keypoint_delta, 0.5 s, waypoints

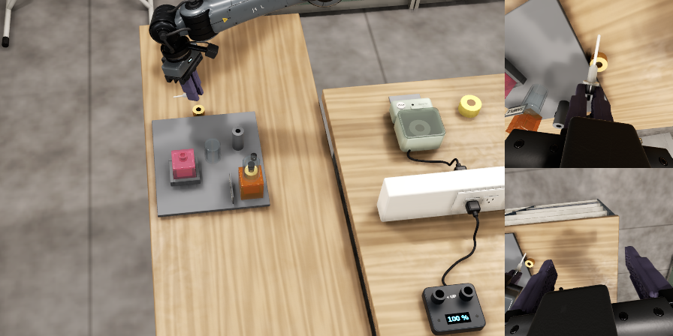R -280 1214 1407, 0 100 0, -21 0 98, 94. L -121 1381 1182, 26 96 -13, 44 1 90, 11. Base. Camera 1474, 1 82 57, 100 -1 0

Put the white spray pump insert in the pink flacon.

R500500500 L484462444520451376512451411 B500500500
